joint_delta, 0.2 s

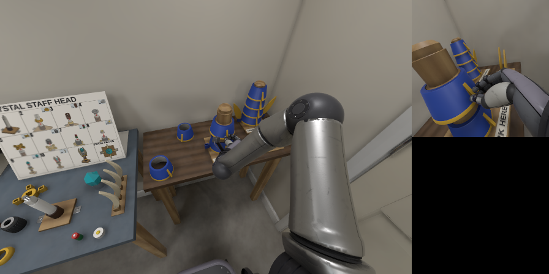R joints 124 26 19 120 29 83 48, 552 -236 144, 94 4 -35, 4 -100 0, 1, tips 13 32 105, 19 46 105, 5 45 105, -9 36 47. Torso joints 714. Base. Head -15 46. Camera 129 -22 628, 67 -18 -72, -26 -97 0

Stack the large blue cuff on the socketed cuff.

R490498500495497503506499t505540475i497481490m498478484r500500501
